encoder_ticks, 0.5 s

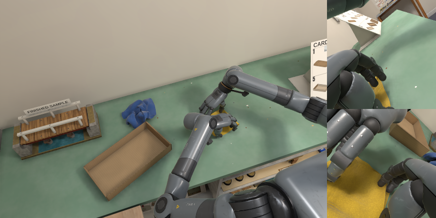R joints 53 24 -41 74 81 -78 -54, 603 3 18, 0 0 -100, -12 99 0, 65, tips 17 6 124, 27 88 125, 6 88 125, -16 88 121. L joints 28 42 -37 112 85 -59 -42, 487 5 26, 2 -30 -95, -3 95 -31, 48, tips 17 -15 123, 27 -80 124, 6 -80 124, -16 -80 121. Torso joints 655. Camera -50 464 1027, 60 -19 -77, -38 -92 -7
2651,2319,1577,2890,2975,1166,1432,65,17,6,124,27,88,125,6,88,125,-16,88,121,2364,2521,1627,3323,3020,1375,1569,48,17,-15,123,27,-80,124,6,-80,124,-16,-80,121,655

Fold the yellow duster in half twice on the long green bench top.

2652,2318,1576,2886,2974,1166,1431,49,18,19,124,27,79,125,6,83,125,-15,82,121,2355,2533,1642,3319,3041,1367,1549,52,17,-12,124,27,-80,125,6,-80,124,-15,-80,121,655
